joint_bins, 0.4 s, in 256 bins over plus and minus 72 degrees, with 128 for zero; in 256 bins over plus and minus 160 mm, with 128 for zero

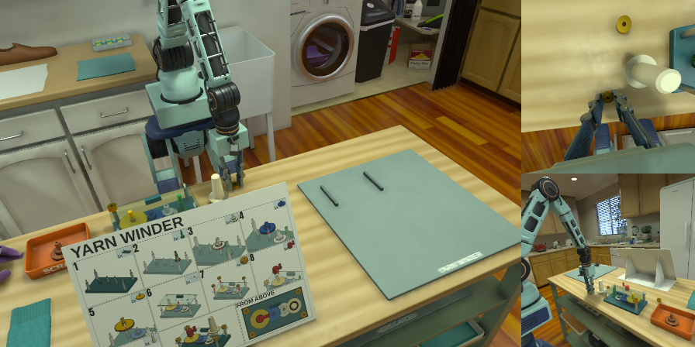R joints -4 29 4 128 -5 24 5, 400 46 27, -1 0 -100, 12 -99 0, 24. Torso joints 380. Base. Camera 1270 -192 740, -74 28 -61, 39 92 -6

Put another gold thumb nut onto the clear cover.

128 126 128 128 128 130 128 25 128 128 128 128
